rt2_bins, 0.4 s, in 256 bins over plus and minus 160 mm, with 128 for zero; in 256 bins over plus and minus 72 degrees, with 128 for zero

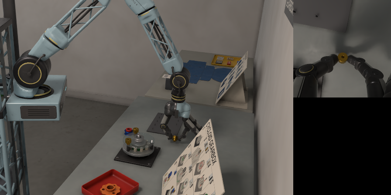R 672 -57 41, 1 4 -100, 97 -26 0, 20, tips 0 -21 177, 30 127 155, 0 22 181, -30 127 155. Camera 333 -1448 792, 13 92 -37, 99 -12 5

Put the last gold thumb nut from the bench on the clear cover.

0 127 126 128 154 121 127 246 128 128 128 128 128 128 128 128 128 128 128 128
